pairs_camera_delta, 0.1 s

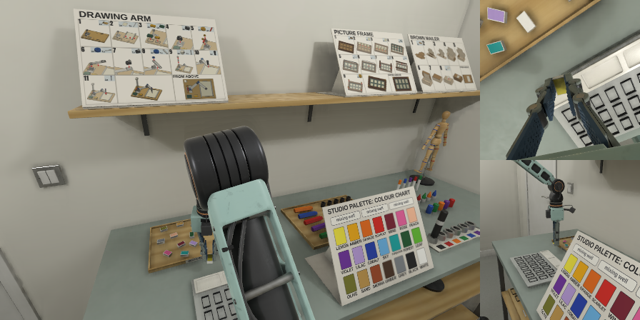R -103 322 722, -1 92 40, 100 -1 6, 18. Base. Camera 667, 0 -92 -39

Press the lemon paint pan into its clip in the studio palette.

position x=+0 y=+21 z=-40 rotation rx=-0.2 ry=-6.7 rz=-3.1 grip=-10
